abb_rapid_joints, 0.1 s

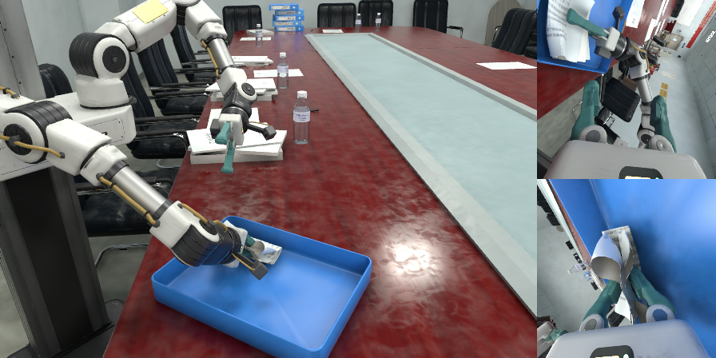R joints -28 96 -3 33 -110 -60 -29, 494 218 32, -20 79 -58, 14 -56 -82, 2. L joints 98 64 57 125 25 38 -40, 395 253 205, 54 -76 -37, 22 -30 93, 72. Torso joints 687. Camera 1015 -258 535, -62 65 -44, 72 69 -2
T_ROB_R: MoveAbsJ [-28.2,96.3,-2.7,32.6,-109.5,-60.0,-28.7], vmax, fine, tool0;
T_ROB_R: g_MoveTo 1.8;
T_ROB_L: MoveAbsJ [98.3,63.7,56.5,124.6,25.0,37.8,-39.6], vmax, fine, tool0;
T_ROB_L: g_MoveTo 72.0;
Set_torso [687.2];

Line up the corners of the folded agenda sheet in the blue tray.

T_ROB_R: MoveAbsJ [-28.4,93.9,-2.9,35.8,-109.5,-59.4,-29.2], vmax, fine, tool0;
T_ROB_R: g_MoveTo 41.9;
